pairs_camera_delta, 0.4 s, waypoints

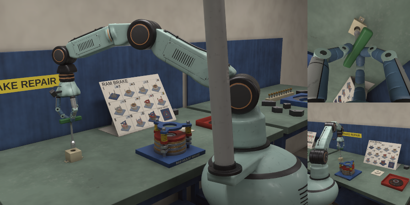R -339 62 1236, 3 98 19, -63 -12 76, 10, tips 0 -20 147, 7 7 143, -5 7 143. Base. Camera 491, -3 -98 -21

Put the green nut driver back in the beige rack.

position x=-1 y=+8 z=-1 grip=+1 thumb thumb_x=+0 thumb_y=+32 thumb_z=-20 index index_x=-4 index_y=-19 index_z=-8 middle middle_x=+4 middle_y=-22 middle_z=-9 | base forward=+0 left=+0 turn_left=+0.0
